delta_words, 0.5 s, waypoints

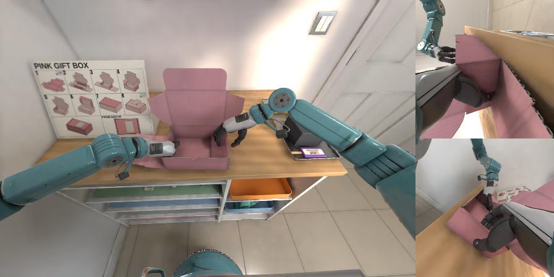R 70 390 331, -19 98 0, -98 -19 1, 37, tips 16 21 124, 21 73 125, 4 73 126. L -148 432 350, 1 69 73, -100 0 1, 0, tips 12 -39 124, 21 -50 125, 2 -51 124. Base. Camera 452, 0 74 67, 100 0 0

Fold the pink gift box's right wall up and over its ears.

R left 4 down 27 away 3 ccw 1 tipright 13 close 3t500500500i500498500m500497499 L left 3 down 13 near 1 tipaway 1t507467483i497521489m503510495 B500500500
